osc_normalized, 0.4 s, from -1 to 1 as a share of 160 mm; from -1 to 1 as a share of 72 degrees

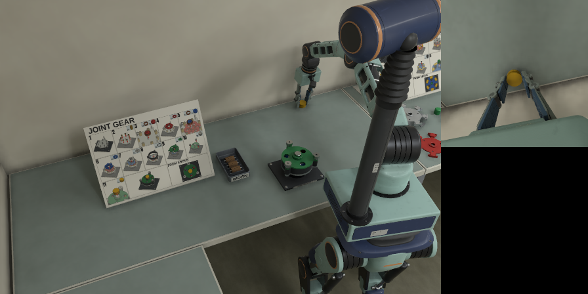R 729 24 27, 11 2 -99, -21 98 0, 37. Base. Camera -816 629 1224, 73 -11 -67, -16 -99 -2

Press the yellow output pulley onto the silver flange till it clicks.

[-0.212, 0.067, 0.057, 0.000, 0.000, 0.000, 0.62, 0.000, 0.000, 0.000]
